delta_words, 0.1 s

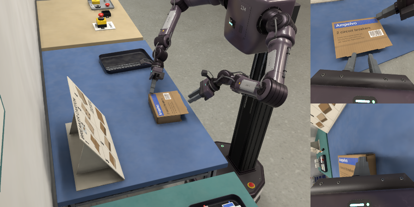R 16 970 1420, -19 66 -73, -16 71 68, 0. L 213 947 1333, -73 67 9, 11 -1 99, 31. Base. Camera 1029, 2 59 80, 100 -4 0

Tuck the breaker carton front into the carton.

R right 2 down 7 away 1 tipaway 1 tipright 1 L left 13 up 18 away 1 ccw 4 tipright 6 open 8
